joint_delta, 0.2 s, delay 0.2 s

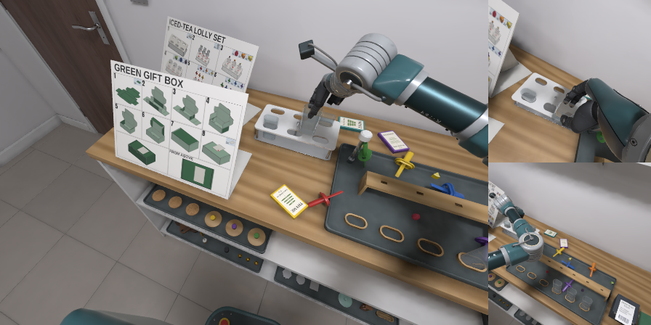R joints 88 37 -82 97 -122 72 -104, 634 -45 1072, 3 24 -97, 99 -14 -1, 23, tips 15 26 124, 24 63 126, 6 64 125, -10 43 56, -22 42 51. Torso joints 730. Base. Head 15 52. Camera 127 16 1445, 59 16 -79, 25 -97 0

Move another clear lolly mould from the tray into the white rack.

R508362497297504463443486t502518495i499490497m500492497r500500500l501499501 B500500500
